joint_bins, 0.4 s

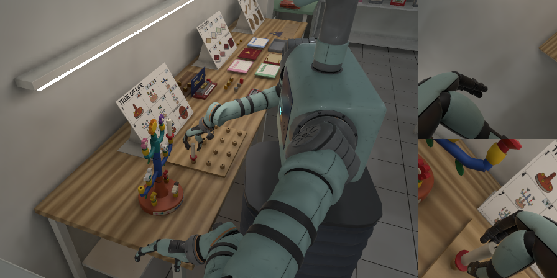R joints -7 44 -23 112 28 -71 72, 355 -330 99, 0 0 -100, 97 -25 0, 31, tips 13 18 105, 18 61 106, 4 61 106. L joints 49 74 -106 135 -3 -88 145, 348 262 206, 42 0 -91, -91 0 -42, 81, tips 13 10 103, 18 -89 104, 3 -90 105. Torso joints 444. Base. Camera 178 705 925, 9 -80 -60, -99 -11 0

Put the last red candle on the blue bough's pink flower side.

128 127 127 125 125 131 127 70 128 133 128 128 122 128 128 123 128 128 128 128 128 128 128 128 255 128 128 128 128 128 128 128 128 128 128 128 128 128
